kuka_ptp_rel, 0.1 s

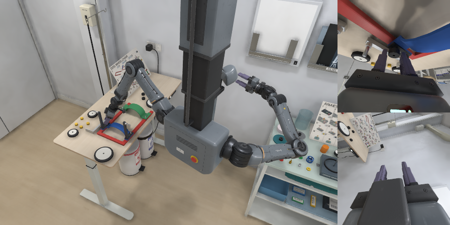R joints 75 40 -52 106 -28 22 -1, 512 27 1335, 9 99 6, 2 -6 100, 44. L joints -8 133 -88 109 -14 2 -136, -53 762 939, -35 35 -87, -72 -70 0, 37. Torso joints 387. Base. Camera -818 -484 2228, 58 48 -66, 63 -77 -1

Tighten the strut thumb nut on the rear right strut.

L: PTP_REL {A1 -0.26, A2 -1.40, A3 2.18, A4 -3.13, A5 -4.63, A6 5.22, A7 7.05}
